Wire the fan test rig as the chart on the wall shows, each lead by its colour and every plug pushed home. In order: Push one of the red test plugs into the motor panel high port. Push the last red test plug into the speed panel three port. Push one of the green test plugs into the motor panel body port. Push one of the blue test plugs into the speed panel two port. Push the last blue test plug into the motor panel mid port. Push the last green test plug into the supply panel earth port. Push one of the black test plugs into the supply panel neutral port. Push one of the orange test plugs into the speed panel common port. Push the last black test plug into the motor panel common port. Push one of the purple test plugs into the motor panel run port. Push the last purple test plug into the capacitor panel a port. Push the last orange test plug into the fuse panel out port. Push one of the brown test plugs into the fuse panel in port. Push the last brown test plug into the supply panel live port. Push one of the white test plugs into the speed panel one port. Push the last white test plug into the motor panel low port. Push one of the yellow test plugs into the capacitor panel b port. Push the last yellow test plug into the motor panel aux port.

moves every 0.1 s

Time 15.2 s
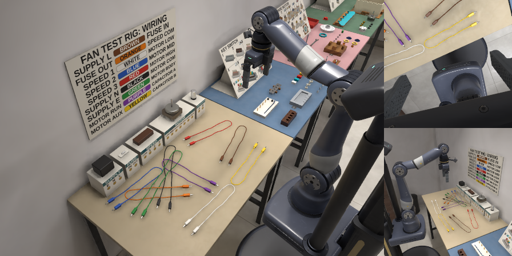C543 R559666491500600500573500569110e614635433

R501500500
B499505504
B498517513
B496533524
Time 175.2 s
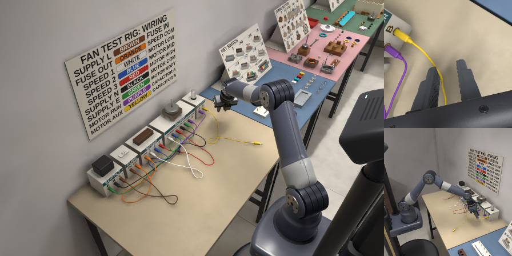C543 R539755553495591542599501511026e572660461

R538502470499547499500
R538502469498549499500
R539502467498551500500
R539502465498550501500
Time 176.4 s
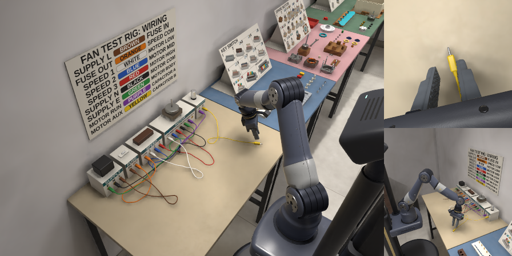C543 R578765517537593493480500402026e578657459

hold
hold
R500511498
R499522497
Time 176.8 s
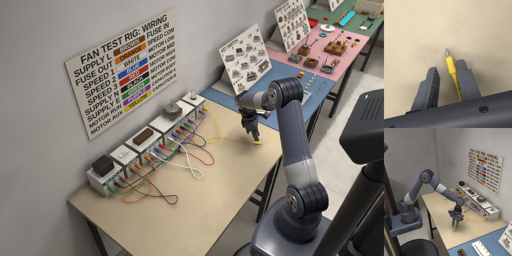C543 R578768516537593492480500402026e578657460

R499525498
R500520499
R501512499
hold
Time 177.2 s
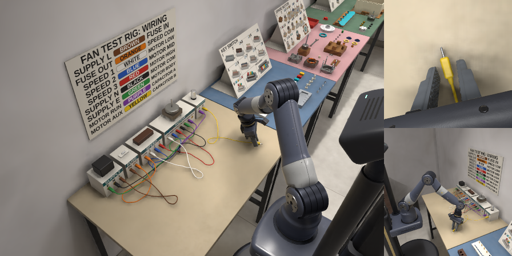C543 R578776516537593492480500402026e576661464

hold
hold
R500499499501500500474
hold
hold
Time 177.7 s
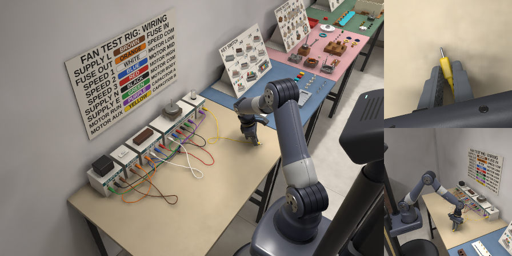C543 R578775516537593493480501402015e576661463

hold
hold
hold
R499493500
R498481501
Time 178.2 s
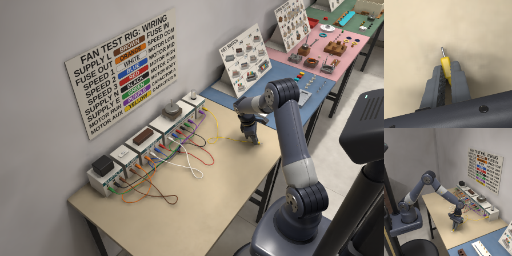C543 R578773516537593493480501402011e576661463

R496473502
R493472504
R493480504
hold
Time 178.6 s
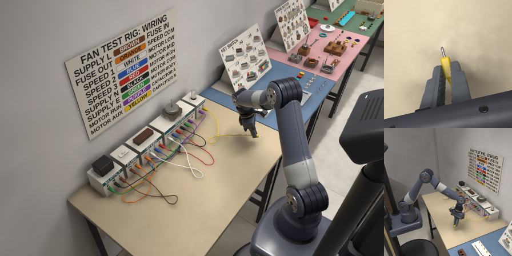C543 R575763517537593493480501402011e577657459

hold
R500500499
hold
R496498502500494500500
R488495506500485500500
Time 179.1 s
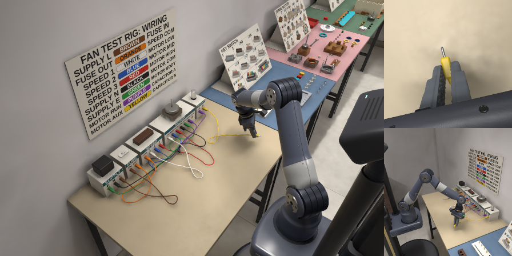C543 R575764517537593493481501402011e576657459

R478492511500473500500
R471489515500462500500
R466488518500456500500
R463490518500454501500
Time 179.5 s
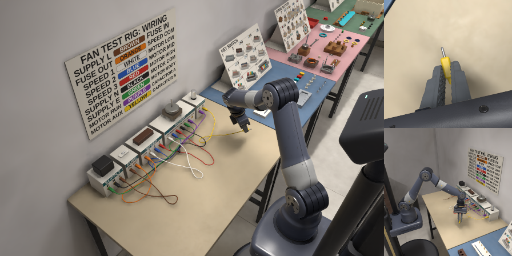C543 R562759524535593513535500406011e572655455

R462492518500453501500
R461492517500452500500
R460493517501452500500
R459494517501452501500
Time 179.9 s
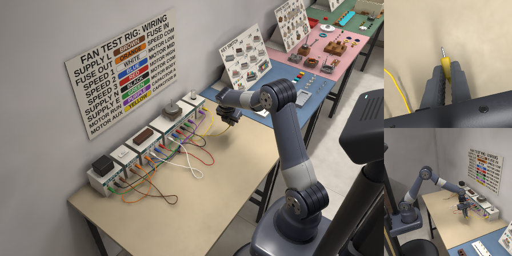C543 R545756532518593533588500452011e569654452

R459496517500452501500
R460500516500452500500
R459504516500451500500
R461508516500453500500
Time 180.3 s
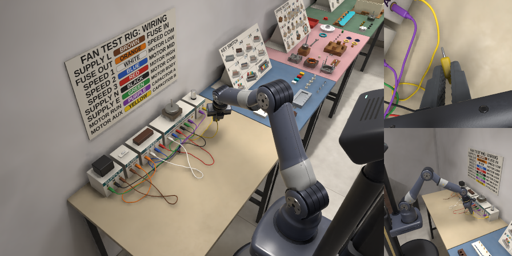C543 R527756539492593537597499523011e567657455

R463511515500454501500
R465514513500456501500
R471516512500466501500
R478517512500481501500
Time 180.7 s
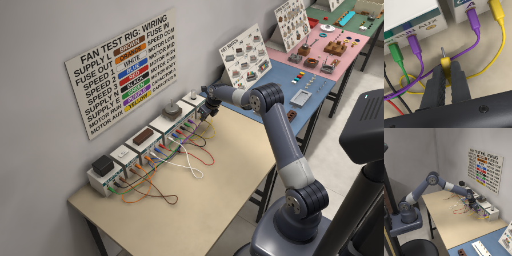C543 R512762545472593525566500575011e564668465

R487512508500493500500
R495505503
R500500500
hold
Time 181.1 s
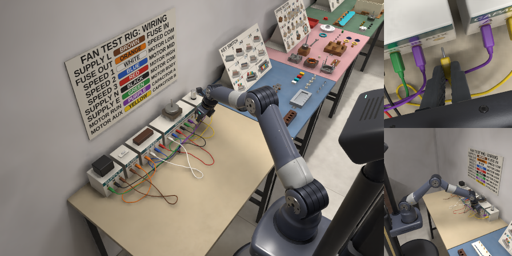C543 R508765548470593523561500579011e562673468

hold
R498499501
R495499503
R494500504
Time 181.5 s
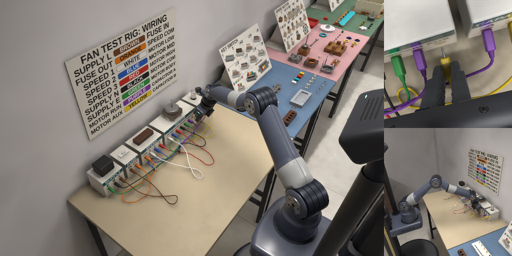C543 R507766549471593523561500579011e561674468

R495500504
R495500504
R494499504
R490499506
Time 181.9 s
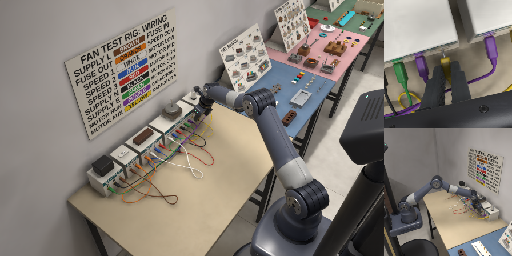C543 R505766550471593523561500579011e560676469

R489500507
R493500505
R496500503
R500500500
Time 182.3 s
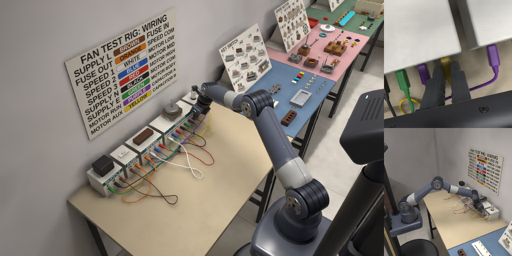C543 R503766551471593523561500579011e559679470

R502500498
R503500497
hold
hold
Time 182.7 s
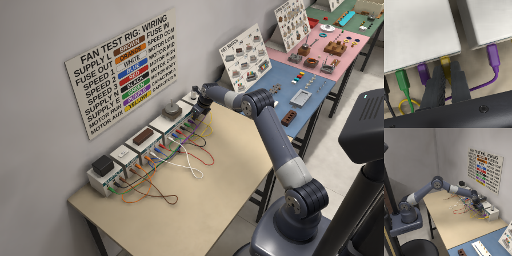C543 R503766551470592524561499579011e559677470

R502500497499500500515
hold
hold
hold
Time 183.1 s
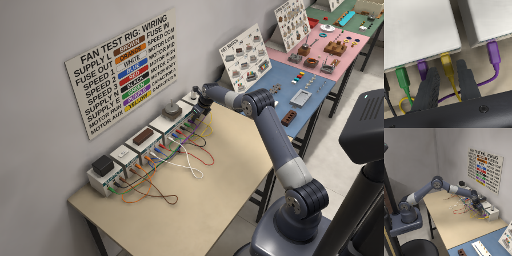C543 R504766551470593523561500579026e559677470

R502497499
R506486496
R512474491
R526468480498500497500
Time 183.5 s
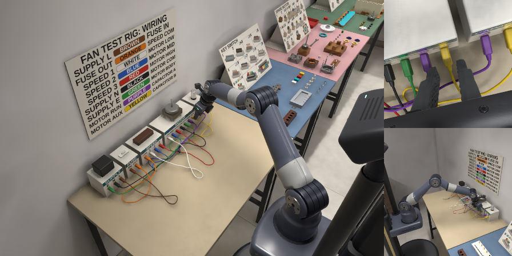C543 R507759548471593523561500579026e561672467

R539470469495500493500
R547480463494500492500
R550492462493500492500
R541498469495500494500
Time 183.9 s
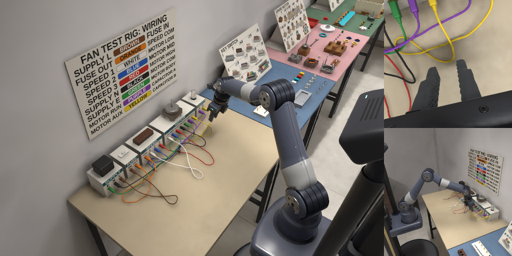C543 R527752533481597515561500579026e570658457

R530499477496500496500
R515499487
hold
R501500499500500499500
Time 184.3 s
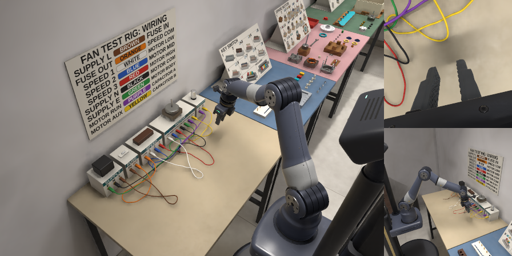C543 R532751529483598513561500579026e574654453

hold
hold
hold
hold
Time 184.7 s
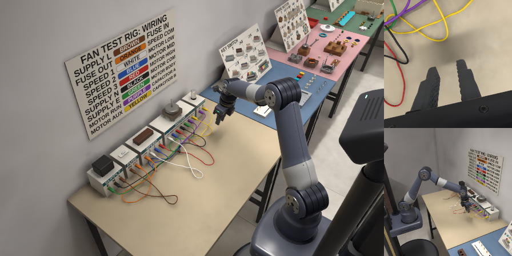C543 R532752529483598513561500579026e574654454

hold
hold
hold
hold
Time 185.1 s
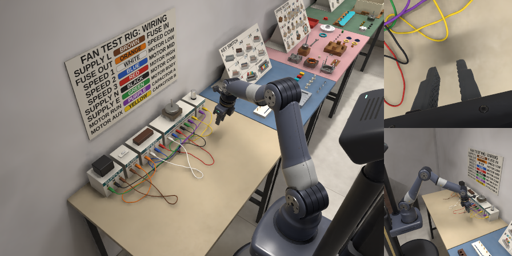C543 R532752529484598513561500579026e574654454

done
